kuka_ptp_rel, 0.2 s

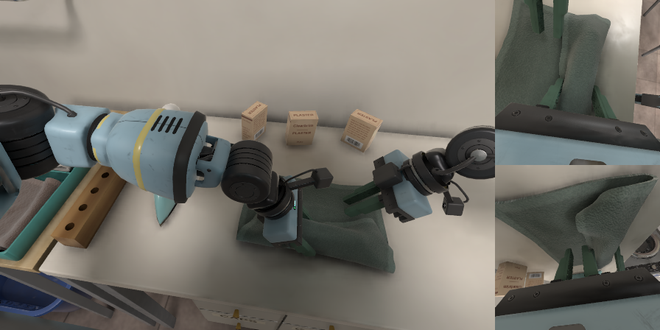R joints 125 53 -110 109 -66 47 -47, 483 -154 873, 0 57 -82, -100 0 0, 18. L joints 114 21 -102 109 82 -44 -1, 421 -73 842, 0 -57 -82, -100 0 0, 53. Torso joints 382. Base. Head 9 49. Camera 200 12 1282, 65 10 -75, 15 -99 0

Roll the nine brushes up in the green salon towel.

R: PTP_REL {A1 0.31, A2 0.03, A3 0.28, A4 -0.06, A5 0.26, A6 0.44, A7 0.06}
L: PTP_REL {A1 0.07, A2 0.00, A3 0.04, A4 0.02, A5 0.04, A6 -0.04, A7 0.02}
L: GRIP(51.8)
